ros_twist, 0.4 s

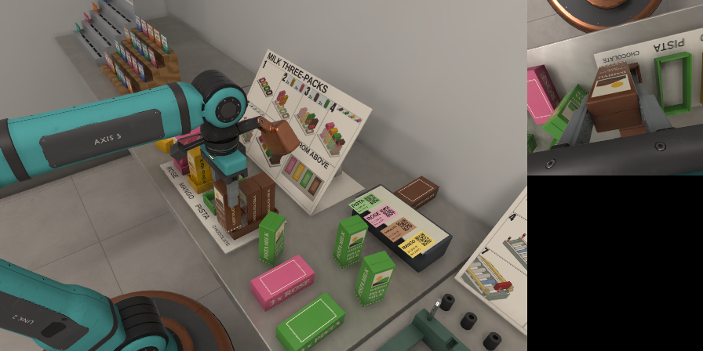R 333 -15 148, 0 -1 -100, -2 100 -1, 48. Base. Camera 80 -555 694, 42 64 -64, 84 -54 0

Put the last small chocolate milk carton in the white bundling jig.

twist: {linear: {x: 0.027, y: 0.024, z: -0.009}, angular: {x: 0.00, y: 0.00, z: 0.00}}
gripper: {position: 0.044}
cmd_vel: {linear: {x: 0.000, y: 0.000}, angular: {z: 0.000}}
